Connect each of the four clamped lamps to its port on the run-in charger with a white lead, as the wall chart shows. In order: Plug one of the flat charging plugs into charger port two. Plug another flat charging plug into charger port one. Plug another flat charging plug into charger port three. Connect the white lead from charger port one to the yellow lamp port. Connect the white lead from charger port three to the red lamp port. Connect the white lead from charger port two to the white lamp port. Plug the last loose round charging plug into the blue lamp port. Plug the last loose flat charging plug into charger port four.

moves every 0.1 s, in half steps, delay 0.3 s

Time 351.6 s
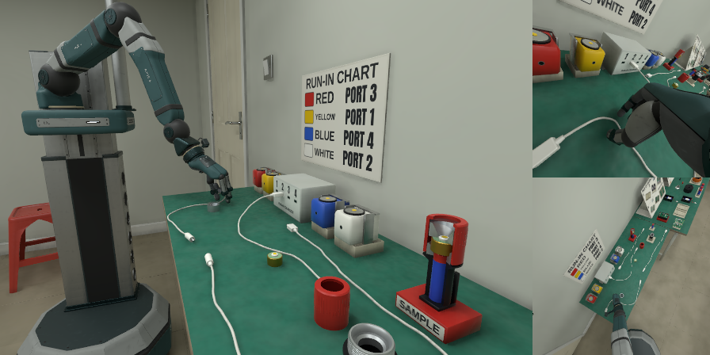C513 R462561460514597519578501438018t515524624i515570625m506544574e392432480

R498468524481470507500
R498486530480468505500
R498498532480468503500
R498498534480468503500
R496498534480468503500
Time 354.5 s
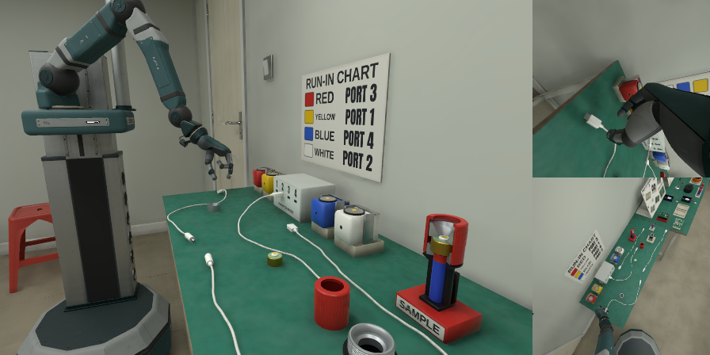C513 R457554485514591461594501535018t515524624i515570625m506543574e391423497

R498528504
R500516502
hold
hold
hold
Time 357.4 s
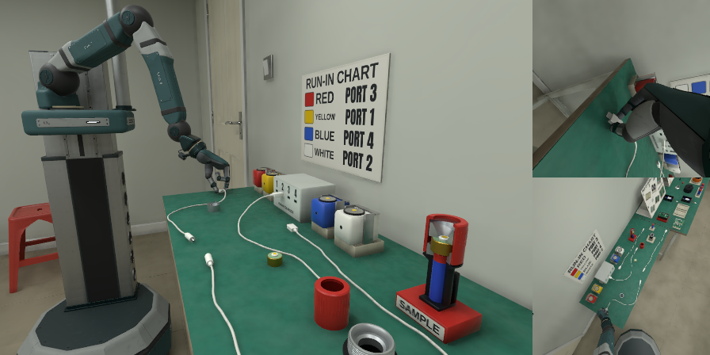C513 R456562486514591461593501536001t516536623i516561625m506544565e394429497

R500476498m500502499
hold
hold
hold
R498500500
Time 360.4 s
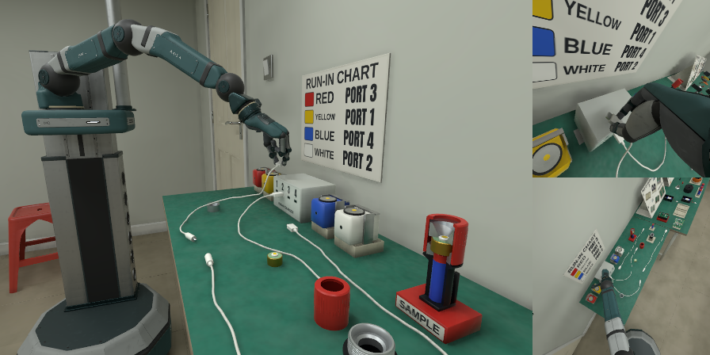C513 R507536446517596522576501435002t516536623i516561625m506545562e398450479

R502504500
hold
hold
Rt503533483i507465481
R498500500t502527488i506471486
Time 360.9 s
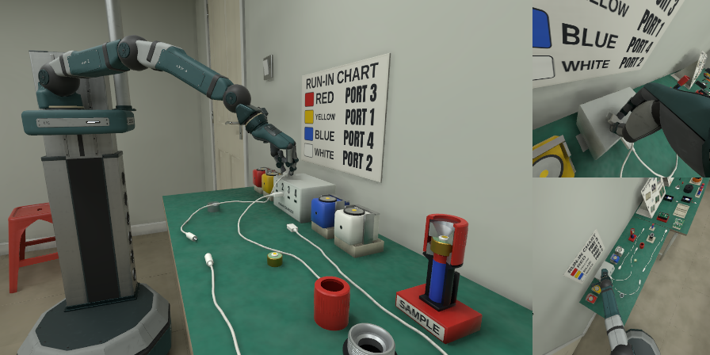C513 R510540447518596522576501435002t516536623i516561625m506545562e399456479

R498502500504506496500t501520492i504478490
R496504498509514491500t501514495i503483494
R496504498513520487500t500512496i502486495
R494504498515524483500t500510497i502488496
R494506498517526481500t501509498i502490497
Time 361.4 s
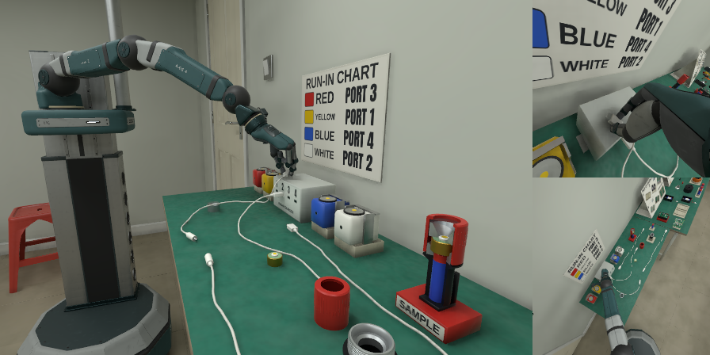C513 R509541447522595524573500432004t515535624i516561625m506545562e399455479

R492506497517526479500t501508498i501491498
R494506498518524477500t501507498i501493498
R494506500518522475500
R494504500516520475500t501506498i501494498
R494504500516520473500
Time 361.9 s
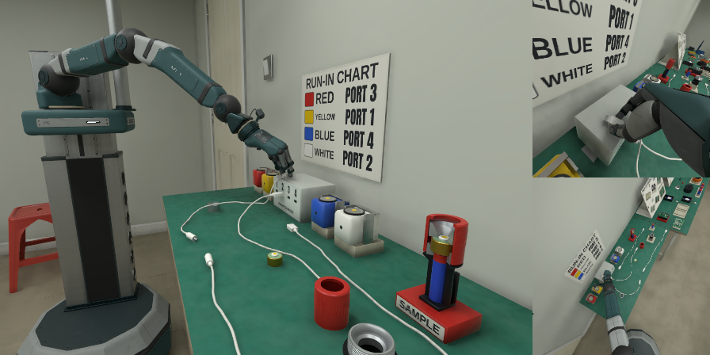C513 R509541446544585530557500418004t514534624i516561625m506545562e398450479

R496504500516518471500
R496506502516516471500i501494498m500499501
R496506502514514469500
R494506500514514469500t502505499
R494506500514512467500
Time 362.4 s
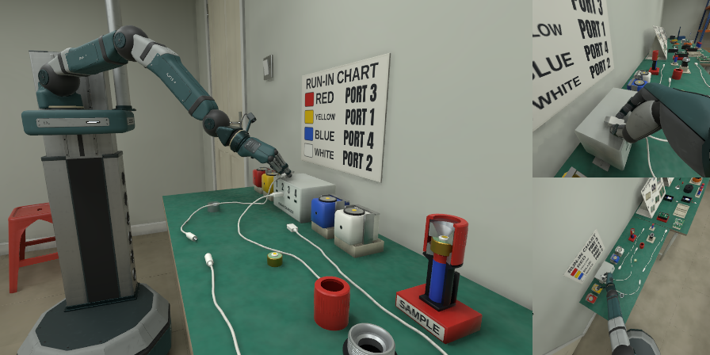C513 R509542446567567531542500409004t514534624i516561625m506545563e398450478

R496506500512510469500
R498506502510508473500t500505499i500495499m500500501
R498506500508506478500
R500504500505502486500
R500504500
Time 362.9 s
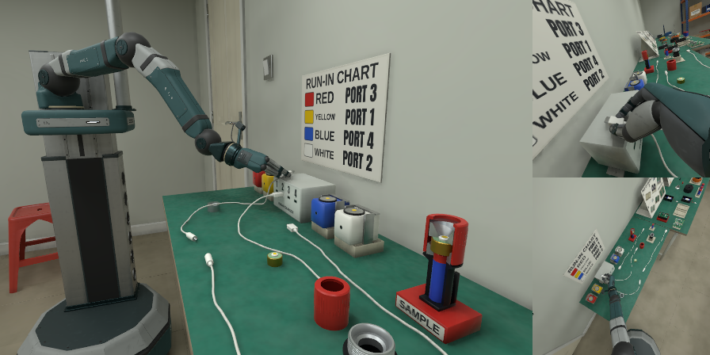C513 R508542447585543530533501406003t515535624i516560625m506544563e399456478

R500502500
R498502500500500500500
Ri501495499
Ri500497499
Rt500501500i500499500m500500502
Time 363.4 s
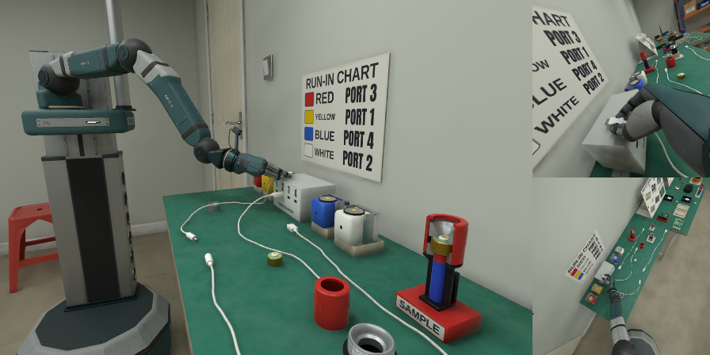C513 R508543447588537530532500405000t515536624i516559625m506544564e399458478

hold
Rt500503499i501496499m500500503
Rt500509497i502491497
Rt500514495i502485494m500500499
Rt501515495m500500497
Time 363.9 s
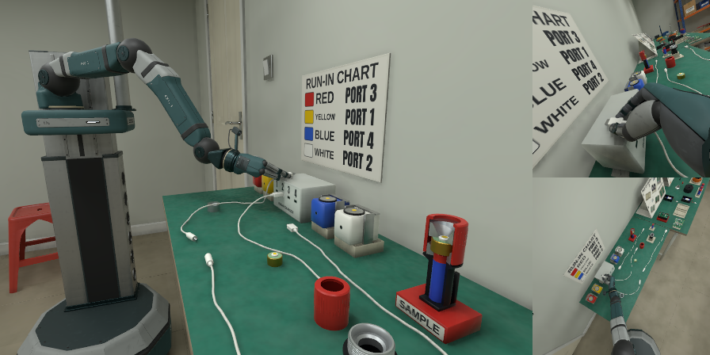C513 R508543447588537530532500405002t516535624i516560625m506544566e399458478

R498498498
R484488495500502502500t501516494i503484494m500501498
R465478490t501517494i503483494
R445478484498504504500i503482493
R429488481498504506500t502520492i504480492m500500499
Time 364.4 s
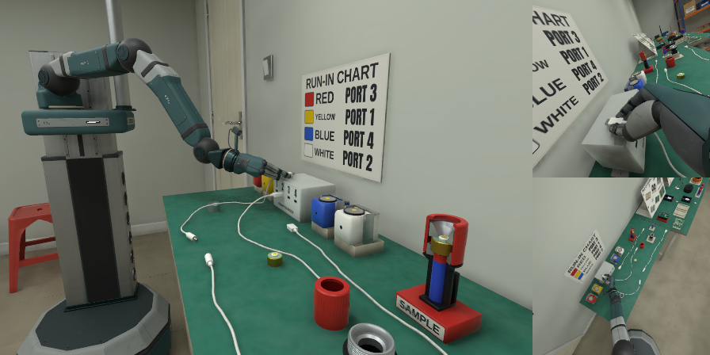C513 R507542446588538529532501405003t516535624i516561625m507545564e399457478

R423496481497506508500t502524491i504476490
R427502483498506506500t503527489i504473488
R445522486500504504500t505530487i501470485
R465542489500502504500t510532485i500468483
R484556495t512533483i505467482
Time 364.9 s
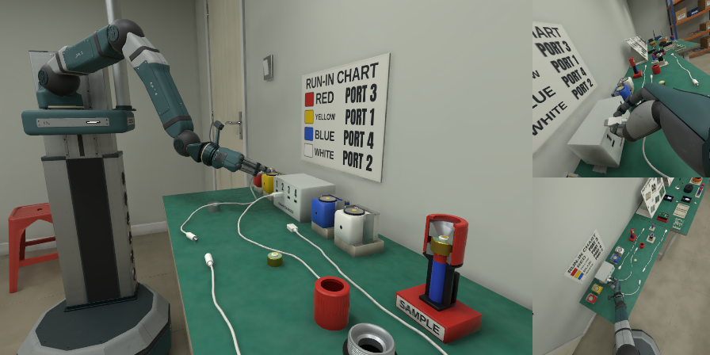C513 R490540442587542525527500404001t511536624i522560625m507545563e394444474

R496550498i506468483
R500532500500500500500t510535483
hold
hold
R498500500
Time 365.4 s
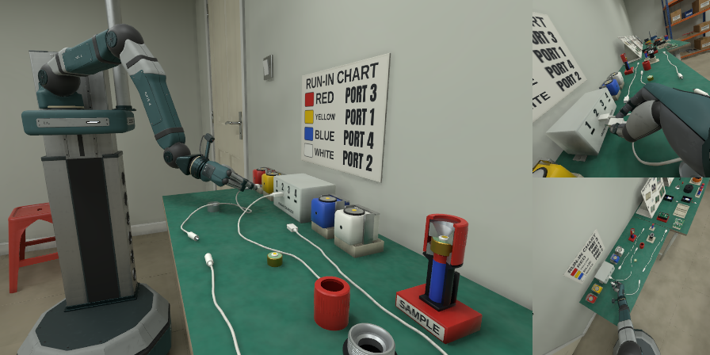C513 R486550441587544524526500403003t516535624i516560625m507545563e396451472

Rt503534483
hold
hold
hold
hold
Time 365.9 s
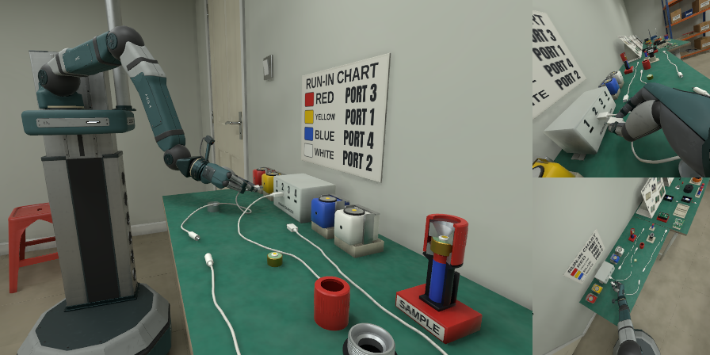C513 R485551441587544524526500403003t518535624i516560625m507545563e396452472

hold
R508502503498496506500
R518504507493494514500
R527504512491490519500
R531504514488488523500
R529504512491488519500
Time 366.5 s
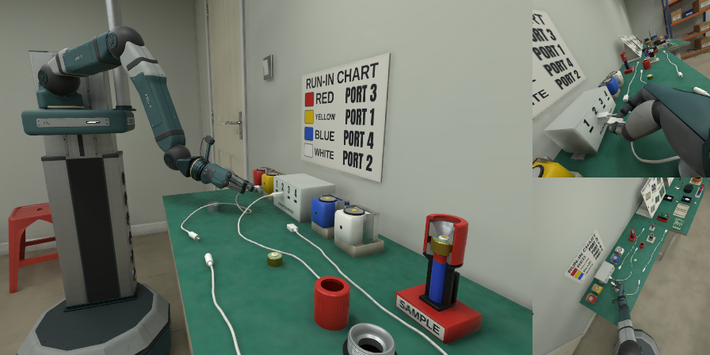C513 R486551441585546524527500404003t518535624i516560625m507545563e396451473

R525504510493492514500
R522504508497494508500
R518500507
R514500507500498500500t502534483
R512500505
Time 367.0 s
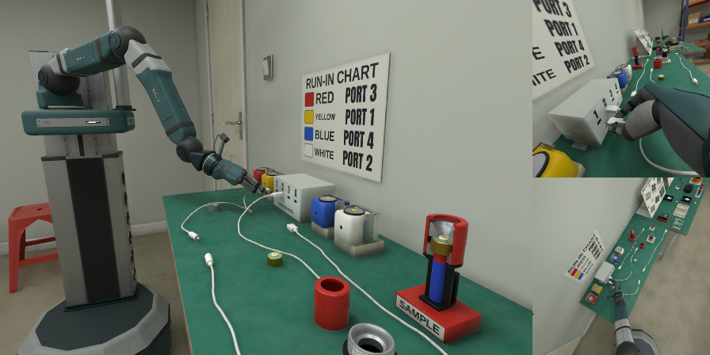C513 R493553444575561527536498407003t518535624i516560625m507545563e397451475

R510500505500498500500
R510500507
hold
hold
hold
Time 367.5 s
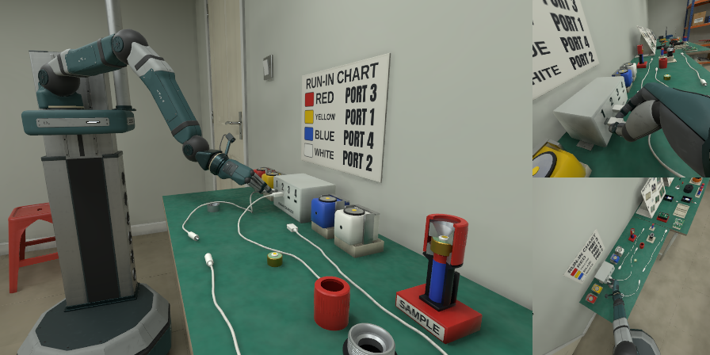C513 R496553445574561528537498407003t516535624i516560625m507545563e397453476

R508502505502500502500
R514502507502498504500t504538480i508464479
R519502511504498506500t504539479i508463478
R521500512506498506500
R517502511
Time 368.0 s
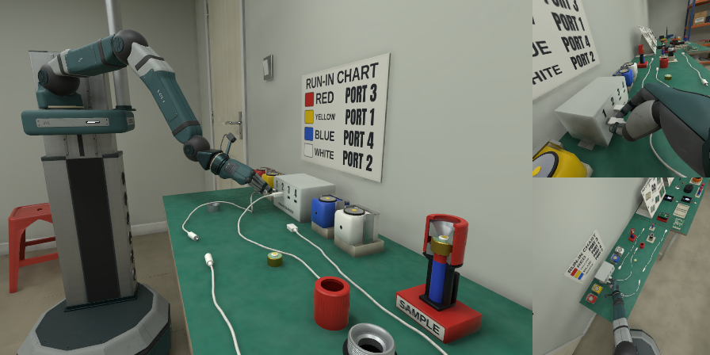C513 R497553445573562529538499407003t516535624i516560625m507545563e398453476

R511502511
R506504506498498498500
R498504504494498494500
R494504502495500492500
R494502502496500494500
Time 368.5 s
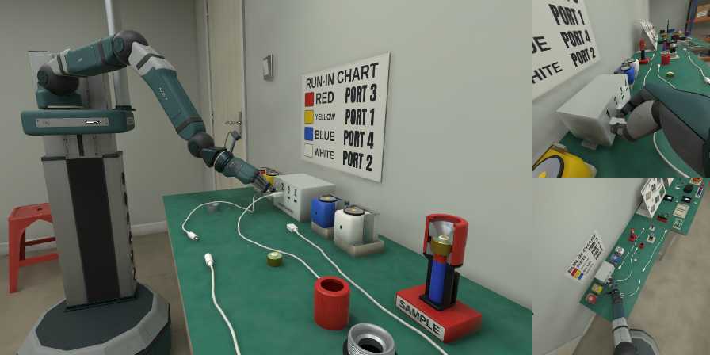C513 R499553446571563531538503407002t513536624i516561625m507545563e398453477

R496502502
hold
hold
R500502502502500502500
hold
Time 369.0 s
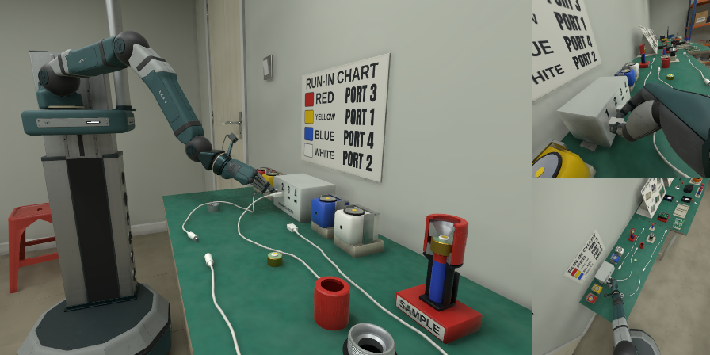C513 R498553446574561529538498408002t515536624i516560625m507545563e398454476

hold
R500500504t504530486i506470486
Rt501511497i502489497
Rt500499500i500501500
Rt500497500i500503500
Rt500495500i500504500
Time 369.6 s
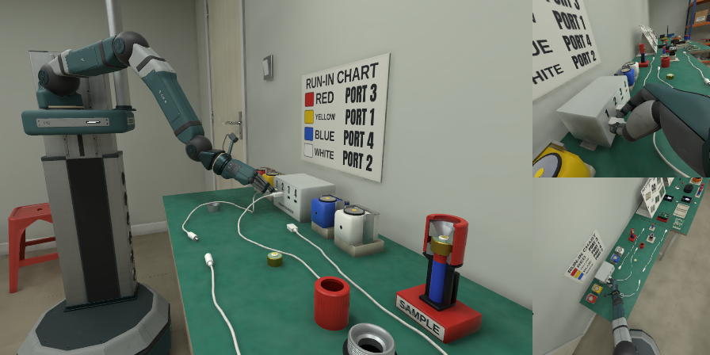C513 R498553446573561529538499407003t515535624i515561625m507545563e398454476

Rt500492500i500506500m500499505
Rt500494500m500499504
Rt500497500i499502500m500498508
R498500498m500500504
R492494495m500500502
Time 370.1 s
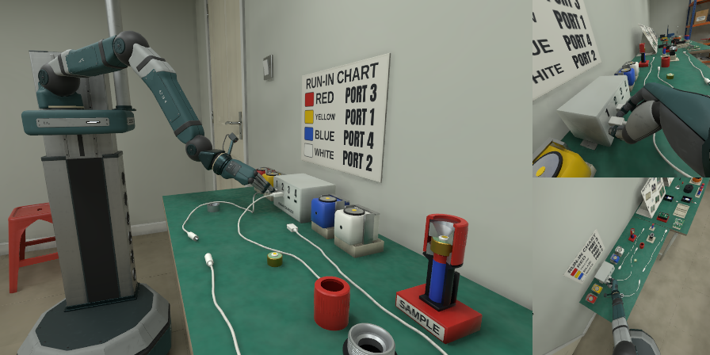C513 R498554446573562529538499407013t515528624i516567625m507544565e398454477

R484486495500502500500m500500502
R476476492500502500500i500499500m500500502
R471466488500504500500m500500502
R461454483500504500500m500500502
R451444481500506500500m500500502
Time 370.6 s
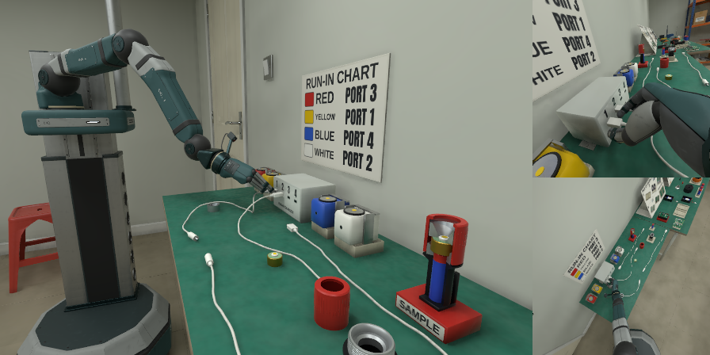C513 R496552446573562529537499407014t515526624i515568626m507543571e397450476

R453448483500506500500
R465458488
R480478493500502502500
hold
hold
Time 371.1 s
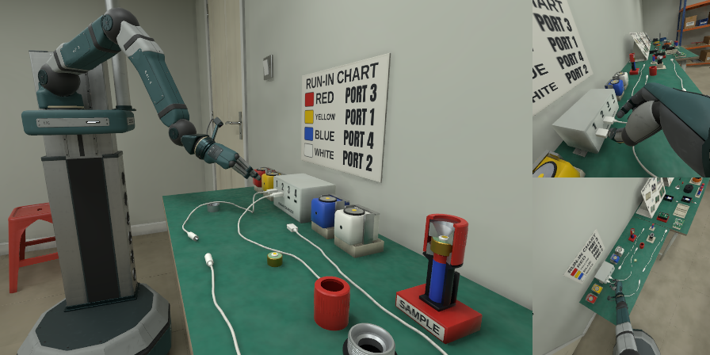C513 R485540441575561525533499406014t515526624i515567626m507543574e391436475

hold
R502494498495496508500t500488500i500512500
R502490494491492515500t500483500i500517500
R503486492486488521500
R503486490482484527500
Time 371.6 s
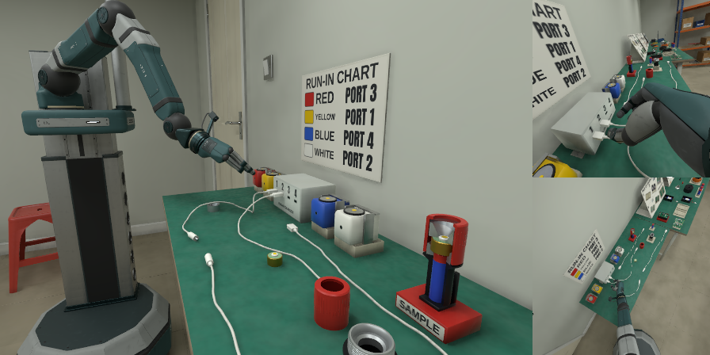C513 R484538441574562525533499406015t515526624i515568626m507543574e390434475

R505484488482482529500
R505486488482480529500
R507486490484480529500
R507486490484478529500
R507488488484478527500
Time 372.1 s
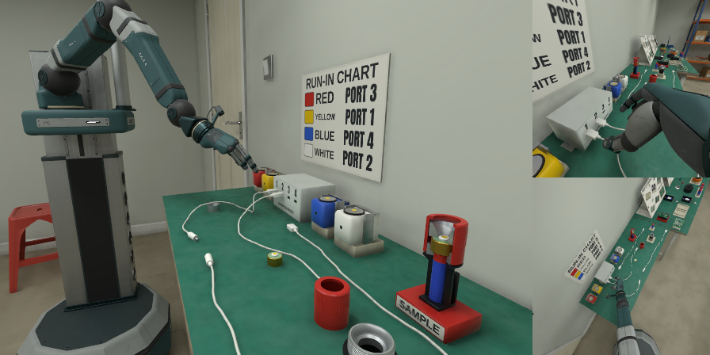C513 R484535438556580524545495411039t515510624i515584626m507543574e388430475

R507490488484476525500
R507492488484474525500
R507494490482472523500
R509496493481472517500
R508500497479472513500
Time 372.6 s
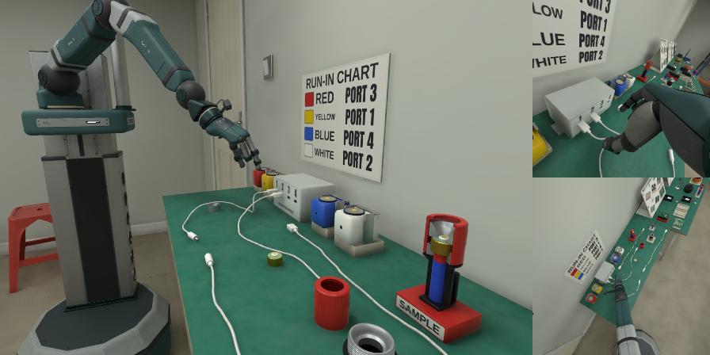C513 R485533435530593520563496423039t515509624i515584626m507543574e388430474

R508502499477470510500
R508504499477470508500
R510504499477472506500
R508506499475472506500
R508508499475470506500
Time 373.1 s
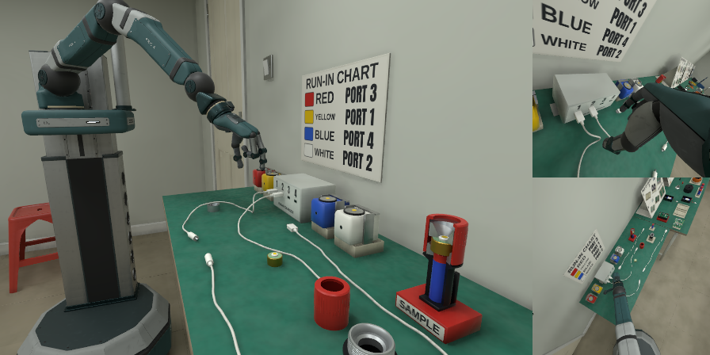C513 R486533433513599508582494442039t515509624i515584626m507543574e389433474

R508508499475472506500
R508508501476472504500
R506506500474472504500
R506508500474472506500
R506508500474472506500
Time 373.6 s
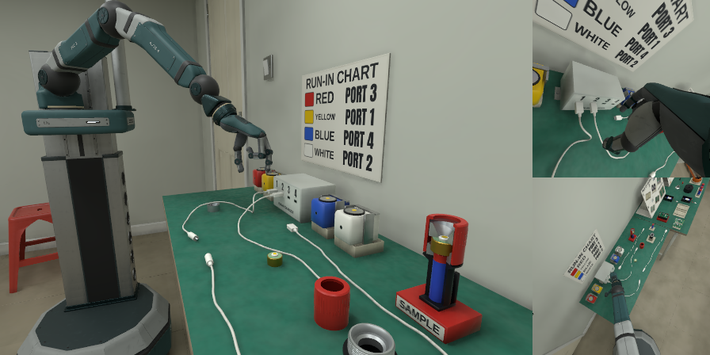C513 R488535432507599489594490467039t515509624i515584626m507543574e391435475

R508510501474472506500
R508510501474472506500
R508508499474474506500
R506508498474474506500
R506510500474474506500
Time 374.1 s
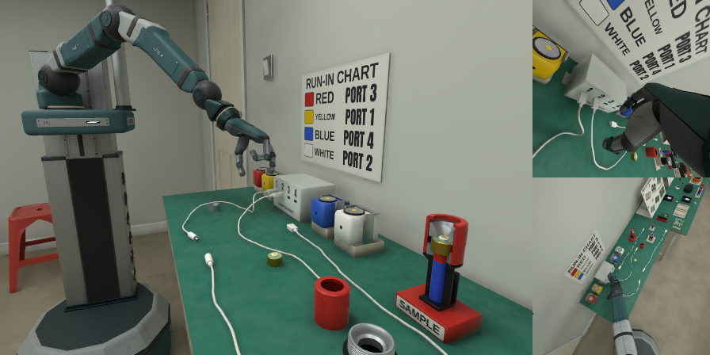C513 R490537431507594468599490494039t515509624i515584626m507543574e392437476

R504510500474474506500
R504508500478478504500
R502504498484484503500
R502502500492492501500
hold
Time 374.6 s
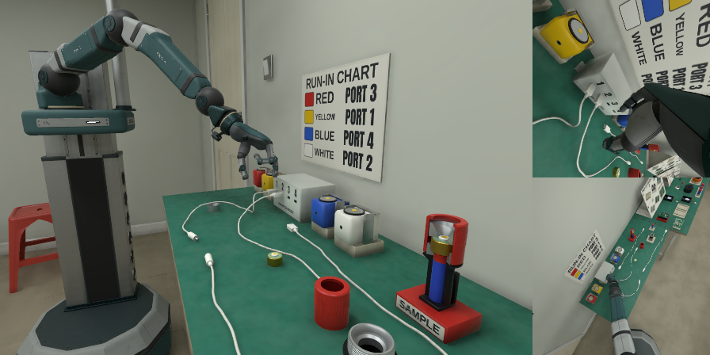C513 R492539430512585449598498519039t515509624i515584626m507543574e393440476

R500500500
R498500498500500500500
hold
R500500500 B501500500
B509500500
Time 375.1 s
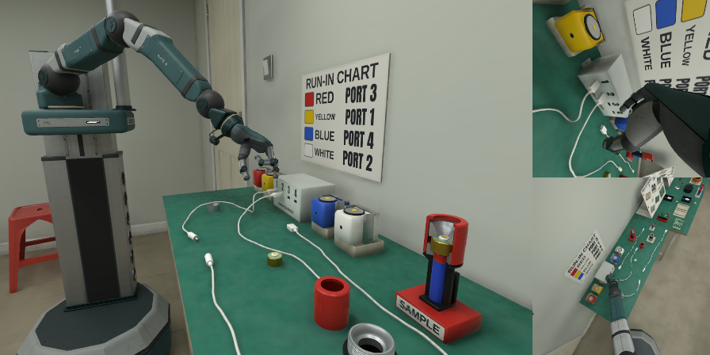C513 R492539430514582445597500524039t515509624i515584626m507543574e394440476

B524500500
B540500500
B550500500
B551500500
B545500500
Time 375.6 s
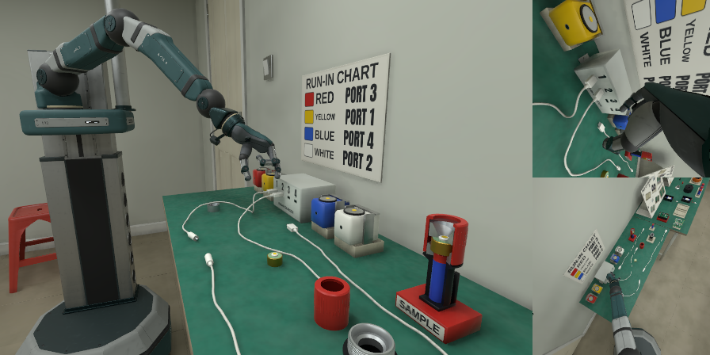C513 R495539423514582444597500524039t515509624i515584626m507543574e396440468

B532500500
B516500500
hold
hold
hold
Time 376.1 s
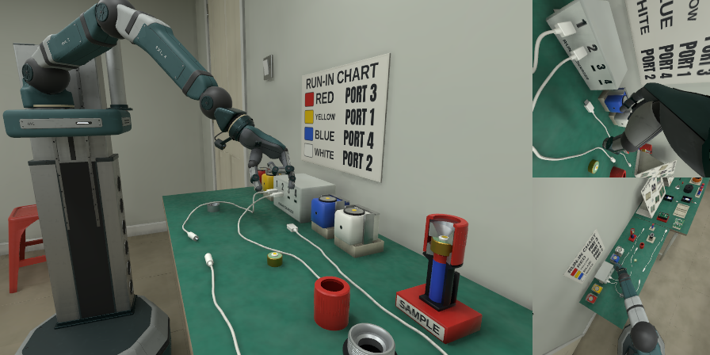C513 R501540403513582445597500524039t515509624i515584626m507543574e402440450

hold
hold
hold
hold
hold
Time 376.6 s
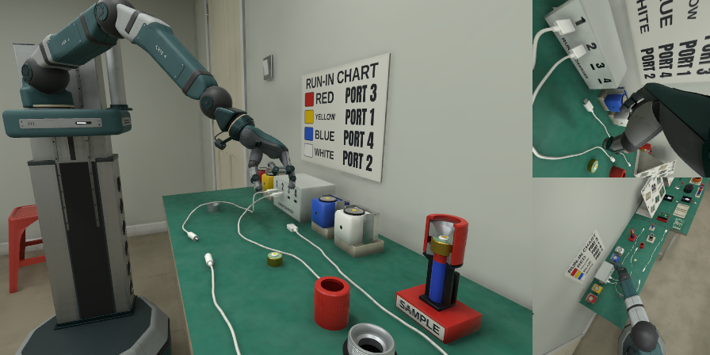C513 R501540404514582445597500524039t515509624i515584626m507543574e402440450

hold
hold
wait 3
R506522500
R514548501
R518566501500498500500
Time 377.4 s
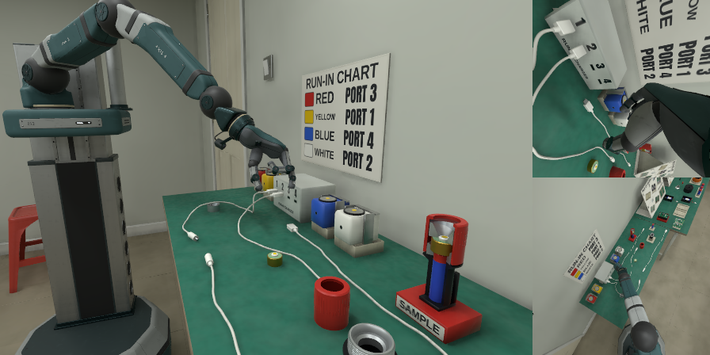C513 R501539404514582445597500524039t515509624i515584626m507543574e402440450

R518568501
R514560503
R510548503
R506536502
R502530502
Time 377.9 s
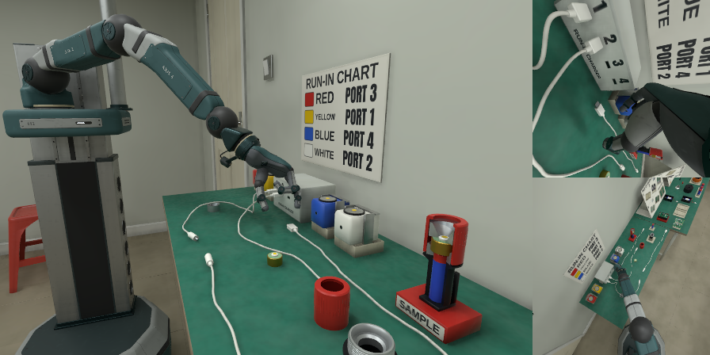C513 R505554404514582445597500525039t515509624i515584626m507543574e406454449

R502528502
R500528502
R494516500
R484506497
R480498493500502500500
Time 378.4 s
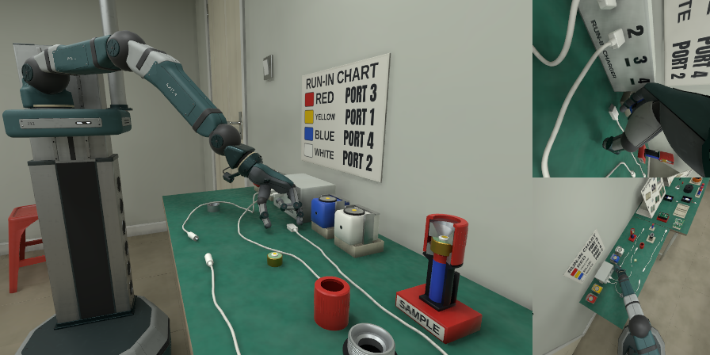C513 R506562404514582445597500525039t515509624i515584626m507543574e407462449

R481498491
R488500493
R494500498
hold
hold
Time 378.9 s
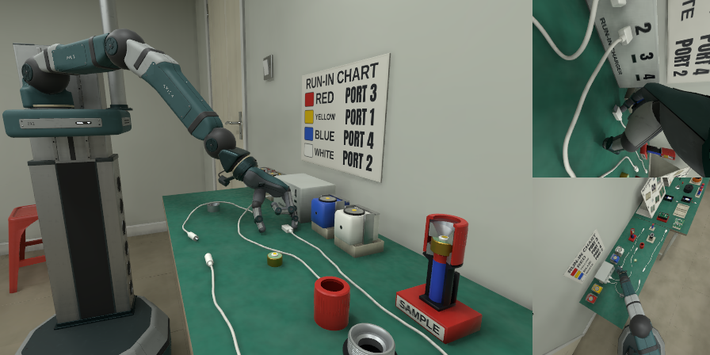C513 R502563403513582445597500524040t515509624i515584626m507543574e406460448

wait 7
R506500500
R514502501
R518504501
R516504503500498500500
R510502503
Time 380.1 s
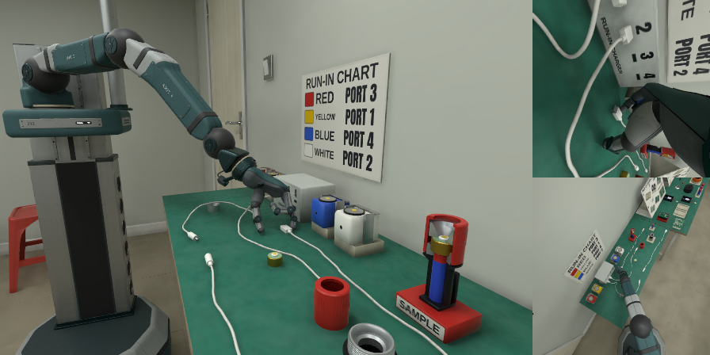C513 R502563403514582445597500524040t515509624i515584626m507543574e407461448

hold
hold
hold
Rt500506500i500495500
hold
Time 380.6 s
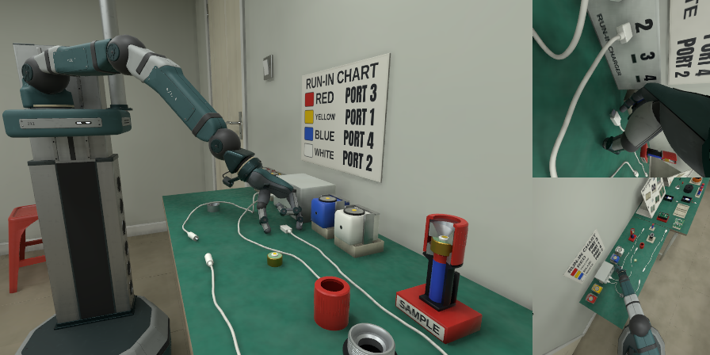C513 R505564403514582445597500525039t515509624i515583625m507543574e407463449

Rt501505500
Rt501504500i501495500
Ri501495500
Rt501504500i501495500
Rt500504500i500495500
Rt500504500i500494500
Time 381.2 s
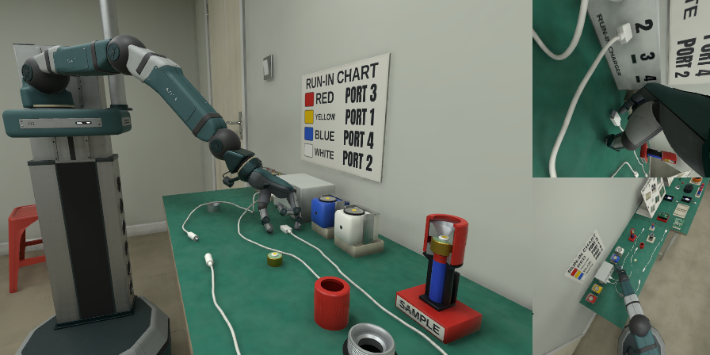C513 R505564403514582445597500525030t515516624i515577626m507543574e407463449

Rt500504500i500494500
Rt500504500i500494500
R500494498t501504500i501493500
R500480498t501504500i501493500
R500464498t500504500i500493500
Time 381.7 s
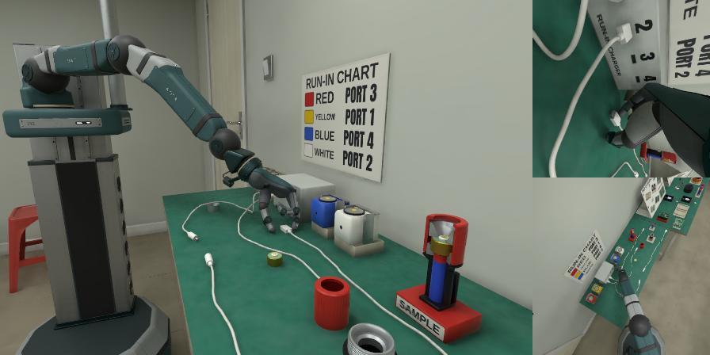C513 R505564404514582445597500525021t514521624i515571626m507543574e407463449

R498458500t500504500i500494500
R498466498t500505500i500493500
R498484498500500500500t500505500i501493500
R500496498t500505500i501493500
Rt500505500i501493499
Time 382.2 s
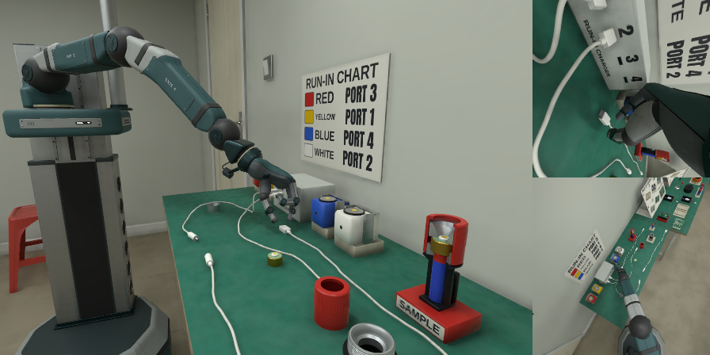C513 R505556403514582445597500525010t515527625i515560626m507543574e406457449

Rt500505500i501494499
Rt500505500
R500494500t500494500i499511500
R504480502t500490500i498519501
R506470504i499516500
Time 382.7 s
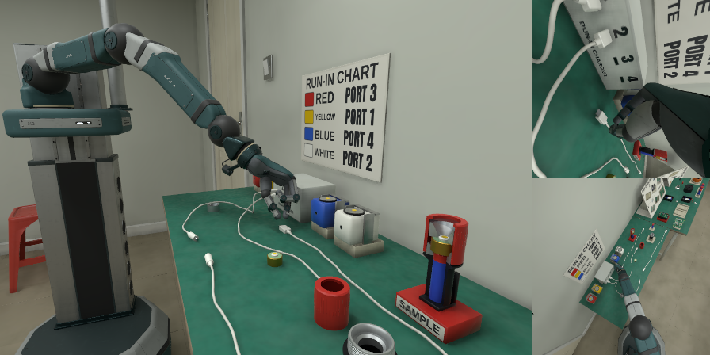C513 R505556403514582445597500525000t515535625i517551625m507543574e406457449

R508466505t500495500
R506472504
R504484502500500500500
Ri499501500
hold
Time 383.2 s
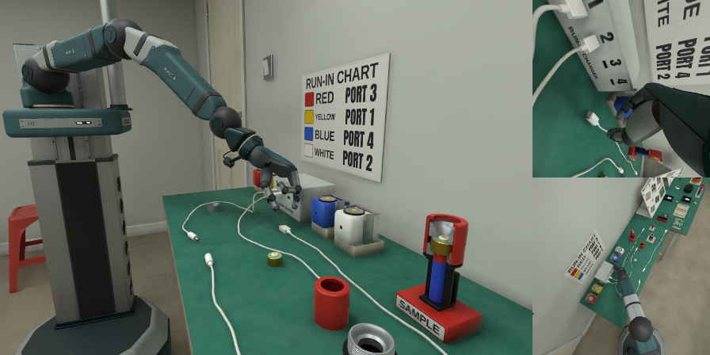C513 R507550404514582445597500525016t515525625i516568626m507543574e406453449

hold
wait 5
R498524500
R498550498
R498560498
R498552498
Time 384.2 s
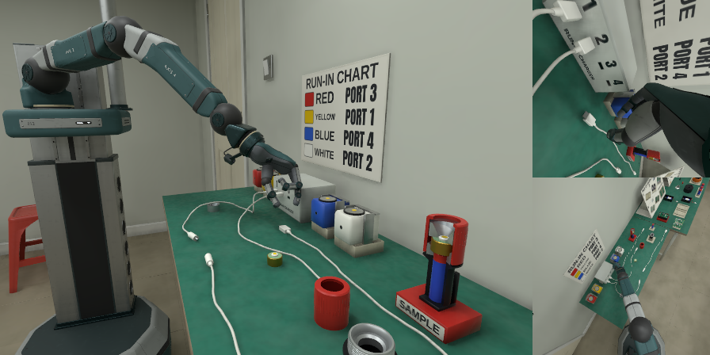C513 R507550404514582445597500525017t515525625i515569626m507543574e406453449

R498542500
R498532502
R500518502
hold
hold
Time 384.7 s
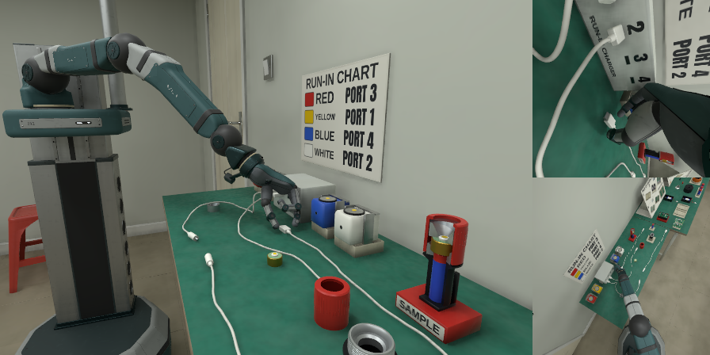C513 R506563404514582445597500525017t515525625i515569626m507543574e407464449

hold
Rt500506500i500494500
hold
Rt501506500i501494500
Rt501505500i501494500
Rt501506500i501494500
